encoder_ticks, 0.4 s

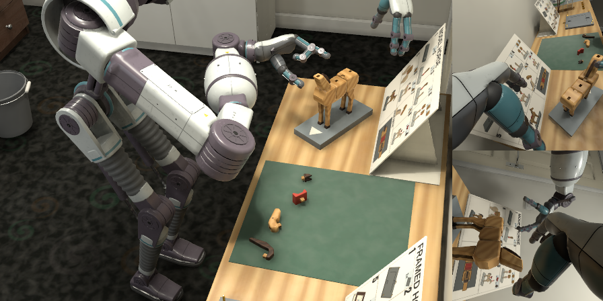R joints 91 17 -103 133 -29 -100 27, 553 138 230, 92 -26 -29, 36 86 37, 65, tips 21 0 153, 21 116 155, 9 55 92. L joints 77 57 -37 94 94 -83 -17, 715 337 249, -20 -10 -97, -66 75 6, 119, tips 21 14 152, 30 -130 154, 6 -130 154. Torso joints 467. Camera 1038 -1330 1290, -35 66 -66, 91 41 -7
3086,2239,880,3559,1720,905,2350,65,21,0,153,21,116,155,9,55,92,2929,2695,1624,3114,3118,1101,1854,119,21,14,152,30,-130,154,6,-130,154,467

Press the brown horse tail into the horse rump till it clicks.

3192,2385,1000,3614,2144,1073,2237,65,21,0,153,21,117,155,9,55,92,2932,2695,1624,3115,3118,1099,1856,119,21,13,152,30,-130,154,6,-130,154,466
